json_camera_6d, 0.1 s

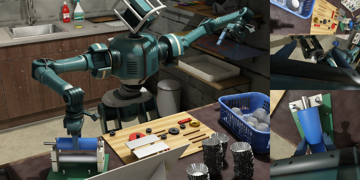R -228 211 1272, -1 91 42, -1 42 -91, 47. L 478 -217 1687, -51 86 1, -72 -42 -55, 110. Base. Camera 851, 0 -91 -42
{"right": {"position": [-0.228, 0.211, 1.272], "rotation": [1.000, 0.012, -0.010, -0.014, 0.419, -0.908], "gripper": 0.047}, "left": {"position": [0.478, -0.217, 1.687], "rotation": [0.469, 0.283, -0.836, -0.722, -0.422, -0.548], "gripper": 0.110}, "base": [0.000, 0.000, 0.000]}

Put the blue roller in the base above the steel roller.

{"right": {"position": [-0.228, 0.220, 1.277], "rotation": [1.000, 0.012, -0.009, -0.014, 0.418, -0.908], "gripper": 0.037}, "left": {"position": [0.478, -0.217, 1.688], "rotation": [0.469, 0.283, -0.836, -0.722, -0.422, -0.548], "gripper": 0.110}, "base": [0.000, 0.000, -0.001]}
